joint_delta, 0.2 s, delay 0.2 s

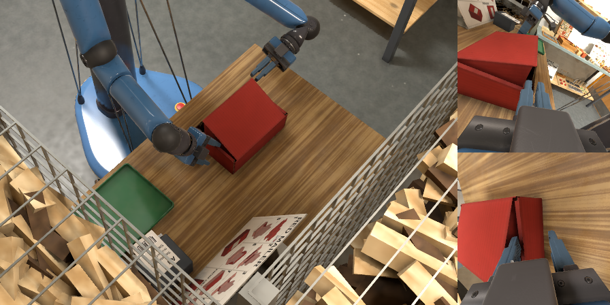R joints 10 9 85 35 -88 -12, 524 -166 857, 18 54 -82, 10 -84 -54, 51. L joints 16 13 58 72 -105 -96, 456 113 886, -7 -98 -19, -96 1 29, 9. Torso joints 747. Base. Camera 1129 -846 2503, -30 38 -87, 74 67 4

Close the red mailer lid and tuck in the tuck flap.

R509499513487487497479 L504495526503490519501 B500500500
